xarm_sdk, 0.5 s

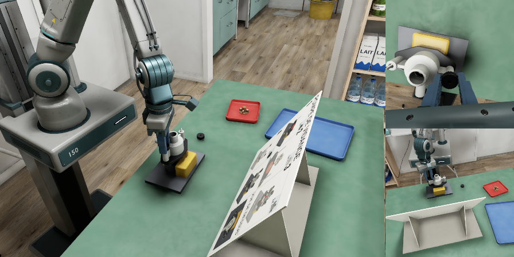R 432 54 136, 0 0 -100, 43 -90 0, 26. Camera 891 -442 674, -48 66 -59, 83 56 -4
arm.set_servo_cartesian([431.9, 54.0, 136.3, 179.8, 0.1, 25.4])
arm.set_gripper_position(198)

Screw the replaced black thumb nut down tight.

arm.set_servo_cartesian([432.2, 55.0, 135.3, 179.8, 0.1, -7.6])
arm.set_gripper_position(0)
